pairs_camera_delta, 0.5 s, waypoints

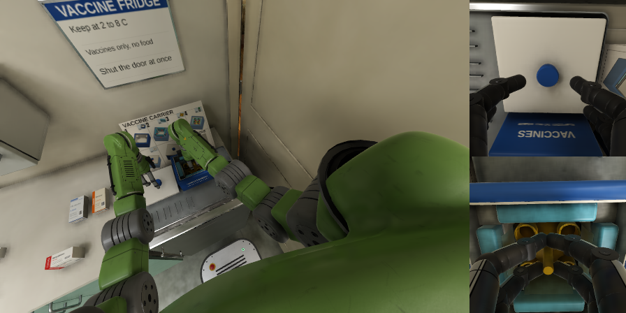R -218 36 838, 0 56 83, 44 74 -51, 0, tips 18 -6 144, 18 5 143, -18 11 145, -18 -11 145. L -407 96 765, 0 56 83, -43 -75 51, 47, tips 18 31 147, 18 -32 147, -18 -69 147, -18 51 147. Base. Camera 1657, 0 -56 -83

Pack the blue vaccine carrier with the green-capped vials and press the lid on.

R: position x=+0 y=+0 z=+0 rotation rx=+0.0 ry=-0.1 rz=+0.0 grip=+23 thumb thumb_x=+0 thumb_y=-15 thumb_z=+2 index index_x=+0 index_y=+16 index_z=+3 middle middle_x=+0 middle_y=+10 middle_z=+1 ring ring_x=+0 ring_y=-10 ring_z=+1 | L: position x=+0 y=+0 z=+0 grip=-1 index index_x=+0 index_y=-1 index_z=+0 middle middle_x=+0 middle_y=+0 middle_z=+0 ring ring_x=+0 ring_y=+1 ring_z=+0 | base forward=+0 left=+0 turn_left=+0.0
